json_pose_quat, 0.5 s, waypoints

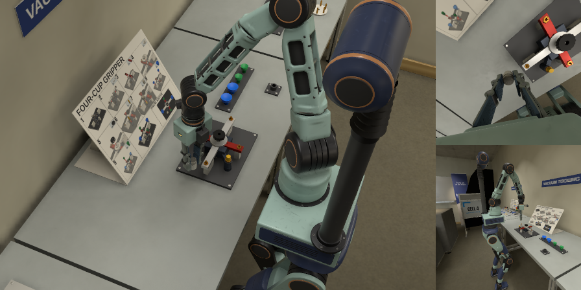R 362 -18 126, 1 1 -100, -40 -92 -1, 26. Base. Camera -70 937 1424, 23 -61 -76, -92 -39 4
{"arm": {"position": [0.362, -0.018, 0.126], "rotation": [0.007, -0.979, 0.203, -0.001], "gripper": 0.026}, "base": [0.000, 0.000, 0.000]}

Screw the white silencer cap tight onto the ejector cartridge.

{"arm": {"position": [0.296, -0.107, 0.125], "rotation": [0.003, -1.000, 0.021, -0.001], "gripper": 0.000}}
